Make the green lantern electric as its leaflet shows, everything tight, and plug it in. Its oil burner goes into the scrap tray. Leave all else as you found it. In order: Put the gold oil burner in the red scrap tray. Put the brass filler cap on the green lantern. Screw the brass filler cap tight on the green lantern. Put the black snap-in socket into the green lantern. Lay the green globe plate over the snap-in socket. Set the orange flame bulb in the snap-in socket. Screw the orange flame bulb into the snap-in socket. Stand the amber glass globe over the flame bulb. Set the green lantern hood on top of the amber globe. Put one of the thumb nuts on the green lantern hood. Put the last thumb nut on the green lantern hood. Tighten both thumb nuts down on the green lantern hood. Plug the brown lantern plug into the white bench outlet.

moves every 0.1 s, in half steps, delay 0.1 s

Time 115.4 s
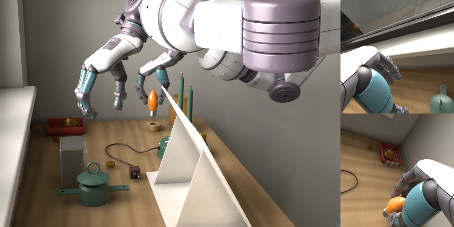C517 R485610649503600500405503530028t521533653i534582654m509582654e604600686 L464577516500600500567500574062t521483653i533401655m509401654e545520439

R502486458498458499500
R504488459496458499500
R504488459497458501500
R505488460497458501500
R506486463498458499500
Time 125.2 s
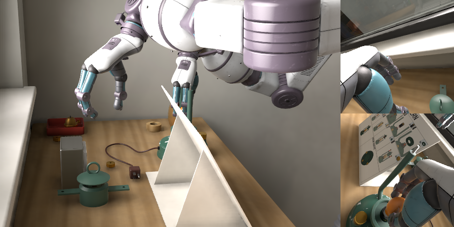C517 R512608611500600500466500406031t521532654i534583655m509584655e606605681 L464577516500600500567500574062t521483653i533401655m509401654e545520439

Rt502525493i498488497m499490496
R500500500500518500500t503528491i498486496m499488495
R498500499500550500500t503528491i498484496m499487495e536524479
R500500500502574501500e552538463
R500500500502584501500e554544449
R500500500502586501500e546546439
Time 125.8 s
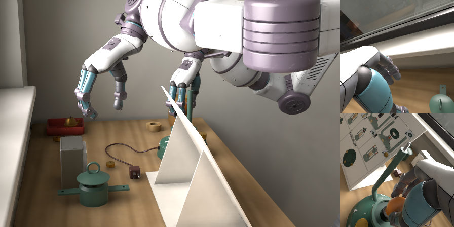C517 R512608611501600500435500424028t521534653i534583655m508582654e612609677 L464577516500600500567500574062t521483653i533401655m509401654e545520439

R500500500502586501500e537546428
R500502500502586501500e525546420
R500502500502584501500e512542414
R500502500503584499500e500540411
R500502500504584501500e489534406
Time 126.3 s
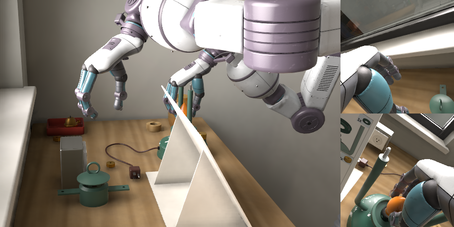C517 R512608611500600498401500488028t520534653i534583655m508582654e620620659 L464577516500600500567500574062t521483653i533401655m509401654e545520439

R498502499504584501500e479530403
R499504497503586499500e471524400
R499502497503570499500
R499502497504538498500
hold
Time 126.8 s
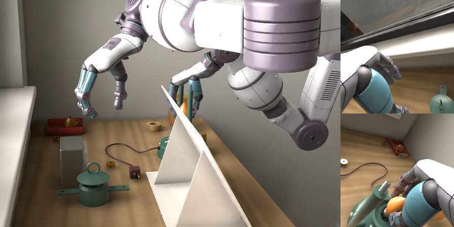C517 R512608611499600499415500553028t520534653i534583655m508582654e616627635 L464577516500600500567500574062t521483653i533401655m509401654e545520439

hold
hold
hold
Rt503515496i499491498m500493498
R500502500498496499500t500501500i500499500m500499500
R500502500498466499500t500499500i500501500m500501500
